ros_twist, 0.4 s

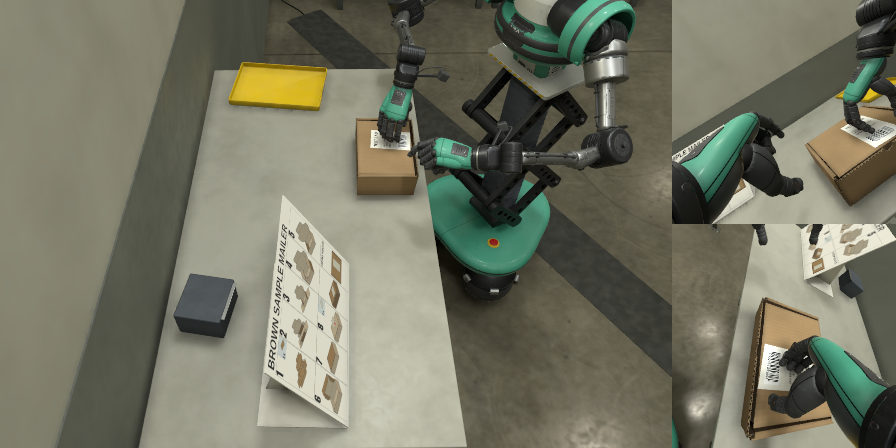R 524 36 94, -13 -10 -99, 80 58 -16, 46, tips 15 15 124, 21 76 125, 4 77 125, -12 79 121, -27 81 109. L 591 243 178, 33 -49 -81, -63 52 -57, 47, tips 16 -4 124, 15 -89 126, 7 -44 74, -10 -40 66, -21 -39 60. Base. Camera 1288 1056 1208, -30 -56 -77, -88 48 0

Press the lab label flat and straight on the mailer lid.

right_twist: {linear: {x: 0.000, y: -0.003, z: 0.047}, angular: {x: 0.00, y: 0.00, z: 0.00}}
right_gripper: {position: 0.051}
right_thumb: {thumb_x: 0.000, thumb_y: 0.000, thumb_z: 0.000}
right_index: {index_x: -0.003, index_y: 0.006, index_z: 0.002}
right_middle: {middle_x: 0.000, middle_y: 0.003, middle_z: 0.002}
right_ring: {ring_x: 0.000, ring_y: 0.000, ring_z: 0.000}
right_little: {little_x: 0.000, little_y: 0.000, little_z: 0.000}
left_twist: {linear: {x: 0.000, y: 0.000, z: 0.000}, angular: {x: 0.00, y: 0.00, z: 0.00}}
left_gripper: {position: 0.047}
left_thumb: {thumb_x: 0.000, thumb_y: 0.000, thumb_z: 0.000}
left_index: {index_x: 0.000, index_y: 0.000, index_z: 0.000}
left_middle: {middle_x: 0.000, middle_y: 0.000, middle_z: 0.000}
left_ring: {ring_x: 0.000, ring_y: 0.000, ring_z: 0.000}
left_little: {little_x: 0.000, little_y: 0.000, little_z: 0.000}
cmd_vel: {linear: {x: 0.000, y: 0.000}, angular: {z: 0.000}}
